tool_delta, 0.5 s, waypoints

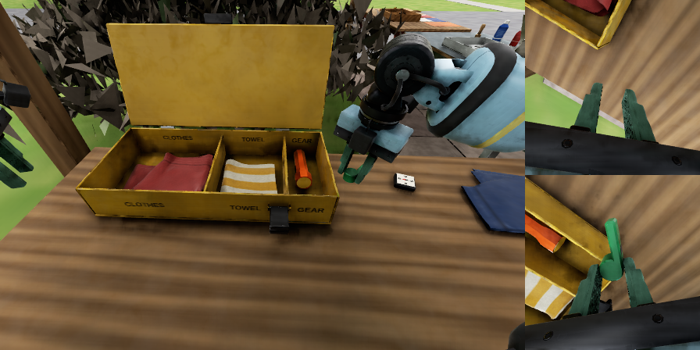R 181 310 354, -8 100 4, 73 9 -68, 28. L -424 267 301, -4 99 17, 23 17 -96, 25. Base. Head -14 42. Camera 458, 0 67 74, 100 0 0

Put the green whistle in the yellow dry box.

R468441503495505569490 L500500500 B500500500
